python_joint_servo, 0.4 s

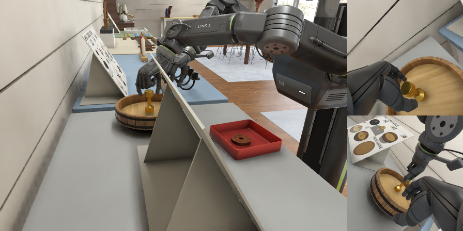R joints -41 144 35 116 43 -12 84, 550 -90 108, 27 21 -94, 74 58 34, 40, tips 13 13 105, 18 65 105, 4 65 105, -10 65 102, -23 68 92. L joints 114 3 -115 62 86 -69 75, 656 -6 110, 0 0 -100, -97 -24 0, 29, tips 12 -11 105, 13 -68 106, 5 -36 62, -8 -33 55, -18 -33 50. Torso joints 540. Base. Camera 758 753 366, -22 -89 -41, -97 23 1
right.servo_j([-0.711, 2.505, 0.612, 2.019, 0.753, -0.206, 1.463])
right.gripper.move(0.040)
right.move_thumb(0.013, 0.013, 0.105)
right.move_index(0.018, 0.065, 0.105)
right.move_middle(0.004, 0.065, 0.105)
right.move_ring(-0.010, 0.065, 0.102)
right.move_little(-0.023, 0.068, 0.092)
left.servo_j([1.987, 0.046, -2.006, 1.086, 1.502, -1.205, 1.317])
left.gripper.move(0.029)
left.move_thumb(0.012, -0.011, 0.105)
left.move_index(0.013, -0.068, 0.106)
left.move_middle(0.005, -0.036, 0.062)
left.move_ring(-0.008, -0.033, 0.055)
left.move_little(-0.018, -0.033, 0.050)
torso.move(0.540)
base.move(0.000, 0.000, 0.000)

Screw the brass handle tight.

right.move_index(0.017, 0.066, 0.105)
right.move_middle(0.004, 0.066, 0.106)
left.servo_j([1.984, 0.047, -2.007, 1.084, 1.501, -1.203, 1.315])
left.gripper.move(0.022)
left.move_thumb(0.012, -0.016, 0.105)
left.move_index(0.012, -0.064, 0.106)
left.move_middle(0.005, -0.036, 0.061)
